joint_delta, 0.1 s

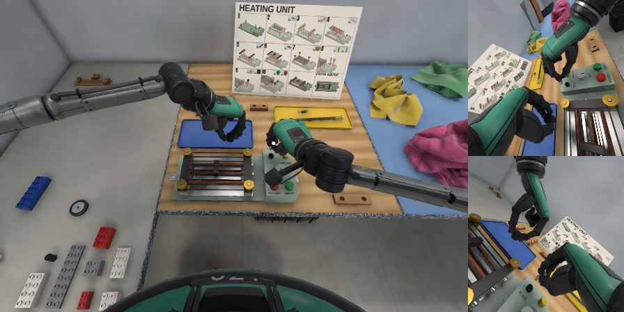R joints 43 60 -76 126 -7 -50 75, 454 -108 906, 40 11 -91, 86 30 41, 0, tips 15 38 124, 24 51 125, 6 53 125, -10 42 56, -22 42 51. L joints 74 38 -88 99 73 -46 1, 477 9 916, 0 0 -100, -49 87 0, 14, tips 15 -31 124, 24 -59 125, 6 -60 125, -10 -43 56, -22 -41 51. Torso joints 317. Base. Head 0 52. Camera 98 0 1362, 57 0 -82, 0 -100 0

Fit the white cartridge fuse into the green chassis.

R501513482517482493518500t501509497i498495498m501496498r500500500l501499501 L501500500501500499501486t502483495i499506498m500509496r500501500l500500500 B500500500
